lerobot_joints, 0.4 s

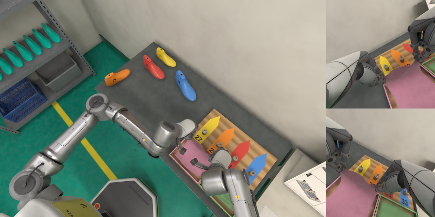R joints 93 76 -87 104 -104 55 -114, 644 -237 144, 1 17 -99, 99 -11 -1, 0, tips 17 43 136, 19 56 136, 7 49 68, -11 47 60. L joints 81 27 -66 104 50 -84 88, 657 -104 143, -2 -17 -99, -99 11 1, 0, tips 17 -43 135, 18 -56 136, 7 -48 68, -11 -47 60. Torso joints 598. Base. Camera 446 -186 978, 26 31 -91, 64 -76 -7
{"right_j1.pos": 92.5, "right_j2.pos": 75.7, "right_j3.pos": -86.6, "right_j4.pos": 104.3, "right_j5.pos": -103.9, "right_j6.pos": 55.0, "right_j7.pos": -113.8, "right_grip.pos": 0, "right_thumb_x.pos": 17.1, "right_thumb_y.pos": 42.9, "right_thumb_z.pos": 135.8, "right_index_x.pos": 18.8, "right_index_y.pos": 56.2, "right_index_z.pos": 135.9, "right_middle_x.pos": 7.1, "right_middle_y.pos": 48.6, "right_middle_z.pos": 67.5, "right_ring_x.pos": -10.6, "right_ring_y.pos": 46.8, "right_ring_z.pos": 60.2, "left_j1.pos": 81.2, "left_j2.pos": 27.4, "left_j3.pos": -65.9, "left_j4.pos": 103.7, "left_j5.pos": 50.1, "left_j6.pos": -84.2, "left_j7.pos": 87.5, "left_grip.pos": 0, "left_thumb_x.pos": 17.1, "left_thumb_y.pos": -42.7, "left_thumb_z.pos": 135.4, "left_index_x.pos": 18.2, "left_index_y.pos": -55.6, "left_index_z.pos": 135.7, "left_middle_x.pos": 6.9, "left_middle_y.pos": -48.4, "left_middle_z.pos": 67.7, "left_ring_x.pos": -10.8, "left_ring_y.pos": -46.8, "left_ring_z.pos": 60.1, "t1.pos": 597.8, "forward.pos": 0.0, "left.pos": 0.0, "turn_left.pos": 0.0}

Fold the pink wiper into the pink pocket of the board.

{"right_j1.pos": 92.3, "right_j2.pos": 75.5, "right_j3.pos": -86.6, "right_j4.pos": 104.1, "right_j5.pos": -104.2, "right_j6.pos": 54.8, "right_j7.pos": -113.7, "right_grip.pos": 0, "right_thumb_x.pos": 20.2, "right_thumb_y.pos": 68.4, "right_thumb_z.pos": 126.0, "right_index_x.pos": 21.5, "right_index_y.pos": 33.4, "right_index_z.pos": 126.4, "right_middle_x.pos": 7.1, "right_middle_y.pos": 48.7, "right_middle_z.pos": 67.4, "right_ring_x.pos": -10.6, "right_ring_y.pos": 46.9, "right_ring_z.pos": 60.2, "left_j1.pos": 81.0, "left_j2.pos": 27.3, "left_j3.pos": -66.0, "left_j4.pos": 103.4, "left_j5.pos": 49.8, "left_j6.pos": -83.9, "left_j7.pos": 87.5, "left_grip.pos": 0, "left_thumb_x.pos": 20.1, "left_thumb_y.pos": -67.4, "left_thumb_z.pos": 125.6, "left_index_x.pos": 22.0, "left_index_y.pos": -33.2, "left_index_z.pos": 126.1, "left_middle_x.pos": 6.9, "left_middle_y.pos": -48.2, "left_middle_z.pos": 67.7, "left_ring_x.pos": -10.7, "left_ring_y.pos": -46.9, "left_ring_z.pos": 60.1, "t1.pos": 597.7, "forward.pos": 0.1, "left.pos": -0.3, "turn_left.pos": 0.0}
